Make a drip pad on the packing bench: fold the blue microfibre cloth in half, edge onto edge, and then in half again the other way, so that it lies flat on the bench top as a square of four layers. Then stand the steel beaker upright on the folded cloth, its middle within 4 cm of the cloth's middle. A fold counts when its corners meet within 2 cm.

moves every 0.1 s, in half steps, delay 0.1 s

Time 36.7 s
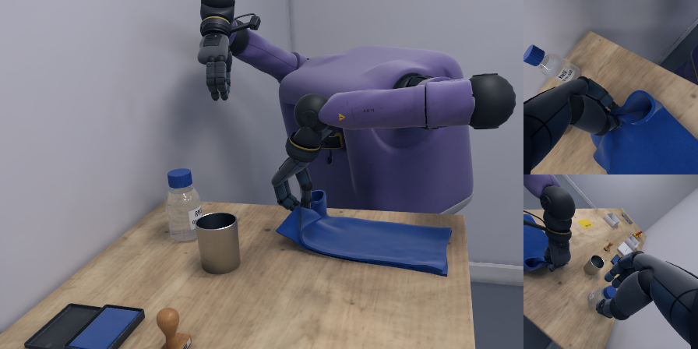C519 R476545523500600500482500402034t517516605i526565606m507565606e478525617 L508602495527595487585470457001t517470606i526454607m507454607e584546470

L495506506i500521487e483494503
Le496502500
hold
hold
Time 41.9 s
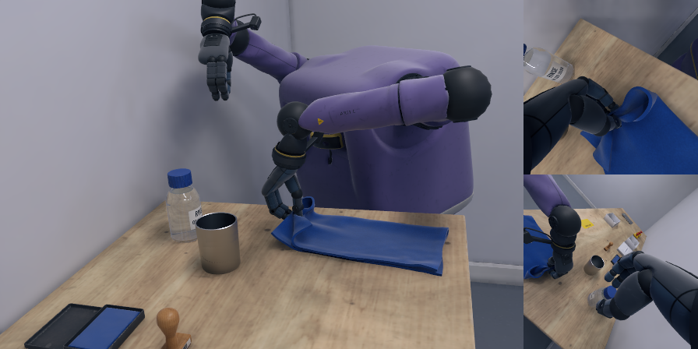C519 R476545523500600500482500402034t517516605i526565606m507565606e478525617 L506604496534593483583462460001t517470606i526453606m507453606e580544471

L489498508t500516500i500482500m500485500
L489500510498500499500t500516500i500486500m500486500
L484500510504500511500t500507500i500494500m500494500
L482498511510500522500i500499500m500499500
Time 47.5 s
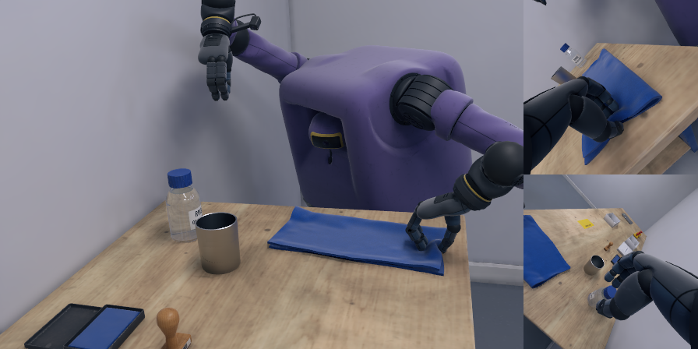C519 R476545523500600500482500402034t517516605i526565606m507565606e478526617 L567610465492600504589509456016t517477606i526445607m507445607e640594496

L504504502t500496500i500506500m500506500
Lt500496500i500506500m500506500
L504502502t499496500i500506500m500506500
Lt499495500i500506500m500506500
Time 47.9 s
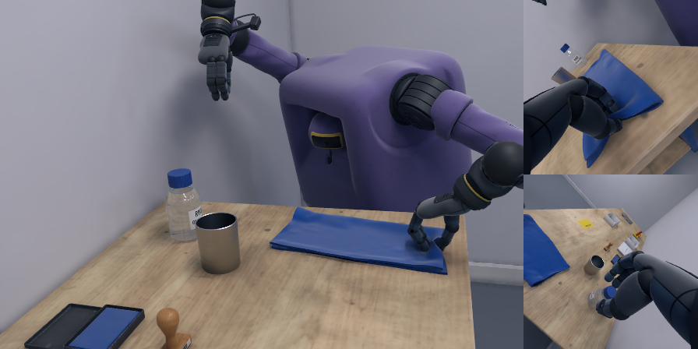C519 R476545523500600500482500402034t517516605i526565606m507565606e478526617 L567610465492600504589509456007t517473606i526450607m507450607e640594496

Lt500495500i500506500m500500499
Lt500494499i500507499
Lt500492499i500502499m500499499
Lt500492497i500506497m500504498
Lt502481493i500514493m500509496
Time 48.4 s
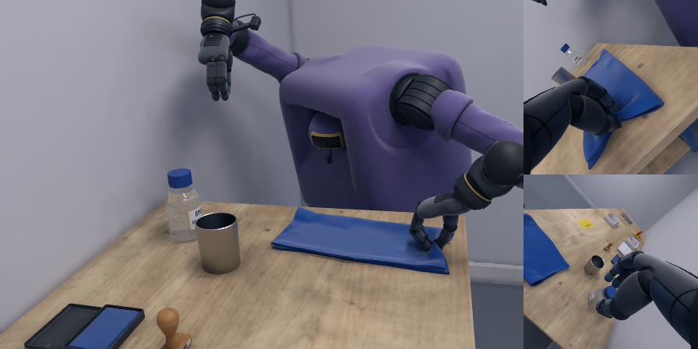C519 R476545523500600500482500402034t517516605i526565606m507565606e478526616 L567610465492600504589509456001t517469606i526452607m507452607e640594496

Lt503472486i500521488m500513494
Lt504470484i500522487m500514493
Lm500513494
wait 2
L487474509495498491500
L470446517492498483500
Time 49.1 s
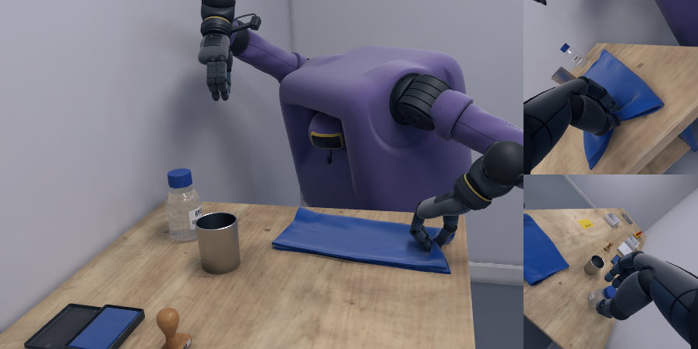C519 R476545523500600501482500402034t517516605i526565606m507565606e478526617 L567608465495600503590506456000t517467605i526453607m507453607e639593494

L455428525490500480500
L448426531489500477500
L440434534488500474500
L432444537486500474500
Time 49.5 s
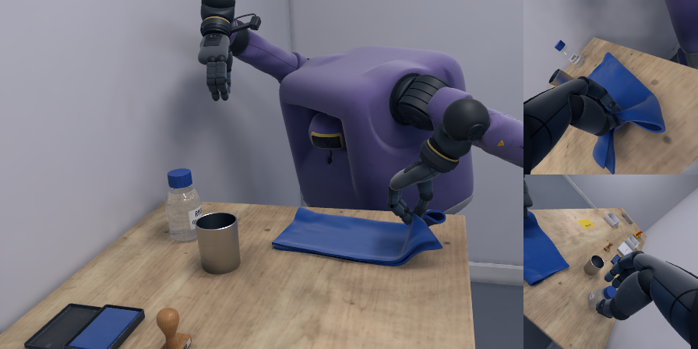C519 R476545523500600500482500402034t517516605i526565606m507565606e478526617 L556594471512599495589487457000t517468605i526454606m507454606e631580482

L424456540485500471500i500520488
L421468542485500471500
L418486543485500471500
L418502543485500471500
